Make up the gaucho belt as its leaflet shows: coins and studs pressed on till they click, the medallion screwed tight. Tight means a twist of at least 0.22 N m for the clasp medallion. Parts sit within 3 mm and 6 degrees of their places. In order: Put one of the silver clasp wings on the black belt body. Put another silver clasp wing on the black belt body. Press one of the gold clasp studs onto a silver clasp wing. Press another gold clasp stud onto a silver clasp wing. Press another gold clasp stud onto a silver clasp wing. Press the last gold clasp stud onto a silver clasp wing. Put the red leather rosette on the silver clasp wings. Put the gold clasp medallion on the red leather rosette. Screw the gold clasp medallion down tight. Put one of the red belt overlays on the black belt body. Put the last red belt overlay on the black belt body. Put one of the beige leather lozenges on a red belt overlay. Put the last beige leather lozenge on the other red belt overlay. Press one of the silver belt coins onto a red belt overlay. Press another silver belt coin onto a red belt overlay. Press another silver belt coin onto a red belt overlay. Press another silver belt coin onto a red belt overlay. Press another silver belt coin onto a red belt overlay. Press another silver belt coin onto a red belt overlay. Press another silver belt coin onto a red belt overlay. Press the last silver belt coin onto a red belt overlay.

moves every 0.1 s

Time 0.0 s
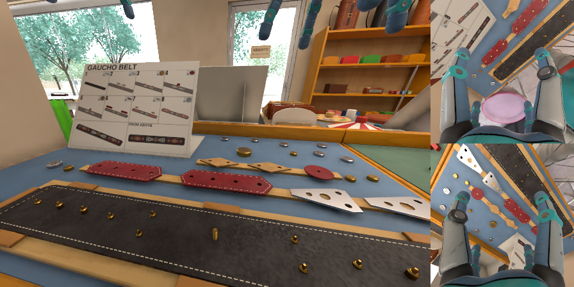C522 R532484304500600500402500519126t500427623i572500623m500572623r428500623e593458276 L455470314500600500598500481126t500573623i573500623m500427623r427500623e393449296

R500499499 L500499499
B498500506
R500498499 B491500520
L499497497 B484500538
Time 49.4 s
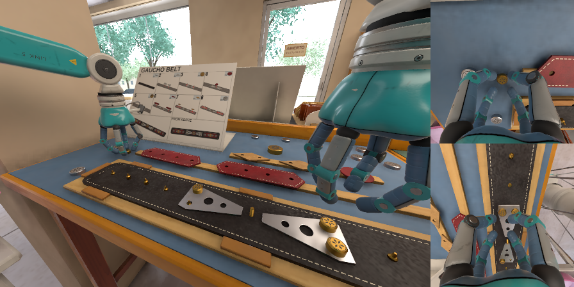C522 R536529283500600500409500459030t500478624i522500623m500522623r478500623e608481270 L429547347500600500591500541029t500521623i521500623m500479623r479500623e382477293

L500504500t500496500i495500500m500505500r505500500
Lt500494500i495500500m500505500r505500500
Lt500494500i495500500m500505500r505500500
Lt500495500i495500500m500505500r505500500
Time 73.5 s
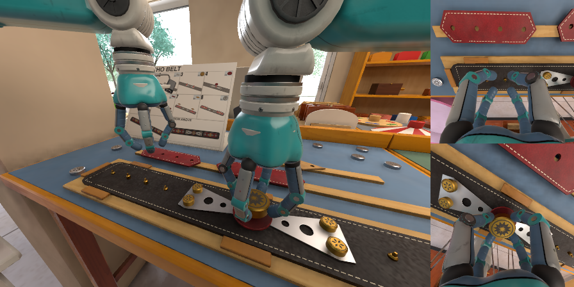C522 R512539288500600500581500442039t500473623i528500623m500526623r474500623e584484280 L465528316500600500591500541030t500522623i522500623m500478623r478500624e394471300

R500502499i495499499r505499499
R500502499
hold
hold
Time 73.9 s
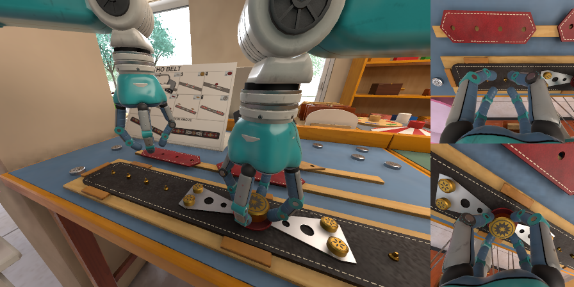C522 R512541288500600500581500442039t500473623i527500623m500526623r474500623e584485280 L465528316500600500591500541030t500522623i522500623m500478623r478500624e394471300

hold
R500499499500505500500
R500499499500511500500i495499499r505499498
R500498499500520500500
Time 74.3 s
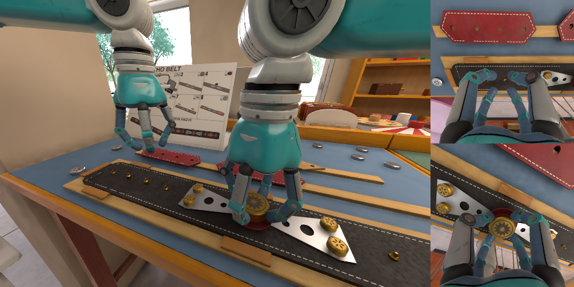C522 R512541288500600500574500433039t500473623i527500623m500526623r474500623e584485280 L465528316500600500591500541030t500522623i522500623m500478623r478500624e394471300

R500499499500530500500
R500499499500540500500i495499498r505499498
R500499499500548500500i495499498r505499498
R500499499500552499500i495499499r505499499
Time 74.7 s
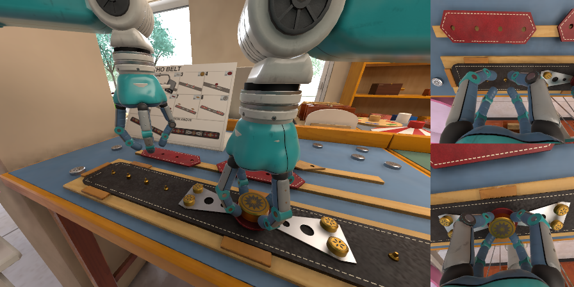C522 R512541288500600500521500402039t500473623i527500623m500526623r474500623e584487280 L465528316500600500591500541030t500522623i522500623m500478623r478500624e394471300

R500498499500553499500i495499499r506499498
R500498499500553500500i496499499r506499498
R500499499500553500500i495499499r506499498
R500499499500553500500i495499499r506499498
